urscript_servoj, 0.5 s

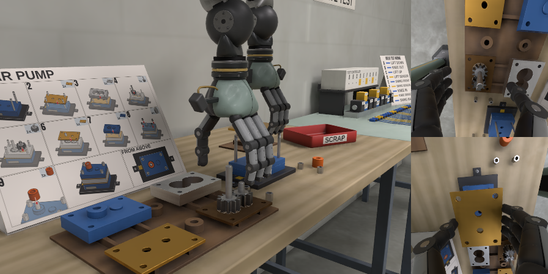R joints 85 9 -111 95 -69 -7 -3, 448 4 127, 0 0 -100, -100 1 0, 78, tips 0 -49 145, 23 47 147, 0 47 147, -23 47 147. L joints 86 53 -123 127 -61 -23 -23, 344 250 105, 0 -1 -100, 100 -1 0, 103, tips 0 61 145, 23 -59 147, 0 -60 147, -23 -60 147. Torso joints 926. Base. Camera -32 737 287, 65 -73 -21, -75 -66 -1
servoj([1.4890, 0.1510, -1.9307, 1.6647, -1.2036, -0.1174, -0.0529]) # right
rq_move(98) # right
set_thumb([0.000, -0.049, 0.145]) # right
set_index([0.023, 0.047, 0.147]) # right
set_middle([0.000, 0.047, 0.147]) # right
set_ring([-0.023, 0.047, 0.147]) # right
servoj([1.4978, 0.9299, -2.1396, 2.2096, -1.0609, -0.3974, -0.3940]) # left
rq_move(46) # left
set_thumb([0.000, 0.061, 0.145]) # left
set_index([0.023, -0.059, 0.147]) # left
set_middle([0.000, -0.060, 0.147]) # left
set_ring([-0.023, -0.060, 0.147]) # left
set_torso([0.926])
set_base([0.000, 0.000, 0.0000])

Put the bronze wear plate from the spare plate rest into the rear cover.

servoj([1.4664, 0.1497, -1.9446, 1.6541, -1.1868, -0.1376, -0.0623]) # right
rq_move(128) # right
set_thumb([0.000, -0.017, 0.140]) # right
set_index([0.023, 0.030, 0.146]) # right
set_middle([0.000, 0.028, 0.145]) # right
set_ring([-0.023, 0.029, 0.146]) # right
servoj([1.4975, 0.9301, -2.1398, 2.2101, -1.0606, -0.3982, -0.3939]) # left
rq_move(45) # left
set_base([0.000, 0.000, -0.0001])
